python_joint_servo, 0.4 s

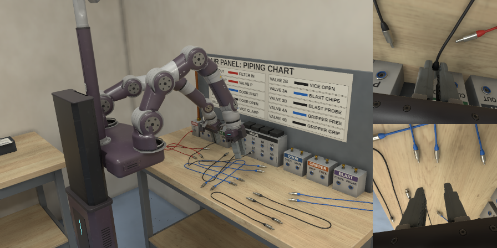R joints 14 25 27 100 -32 25 94, 434 -333 143, 6 -24 -97, 98 20 1, 32. L joints -20 68 6 61 -12 30 30, 618 6 59, 28 1 -96, 1 100 1, 12. Torso joints 796. Base. Camera -624 -1283 802, 59 73 -34, 76 -64 -6
right.servo_j([0.243, 0.428, 0.476, 1.751, -0.563, 0.428, 1.633])
right.gripper.move(0.032)
left.servo_j([-0.357, 1.179, 0.108, 1.064, -0.211, 0.530, 0.516])
left.gripper.move(0.012)
torso.move(0.796)
base.move(0.000, 0.000, 0.000)

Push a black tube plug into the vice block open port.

right.servo_j([0.243, 0.428, 0.476, 1.752, -0.563, 0.428, 1.632])
left.servo_j([-0.355, 1.235, 0.093, 1.007, -0.204, 0.541, 0.506])
left.gripper.move(0.000)
base.move(0.000, 0.000, -0.001)
